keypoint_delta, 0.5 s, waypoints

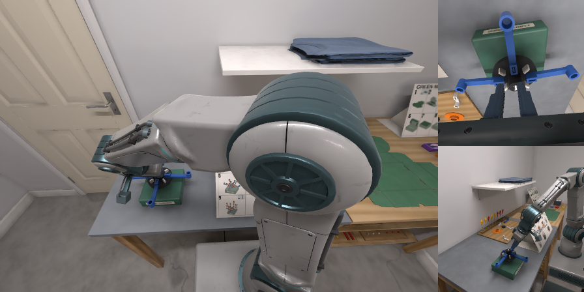R -226 450 325, -1 91 41, -100 -2 1, 19. Base. Camera 616, 0 69 72, 100 0 0

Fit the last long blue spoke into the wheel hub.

R583499618506507486502482537 B500500500
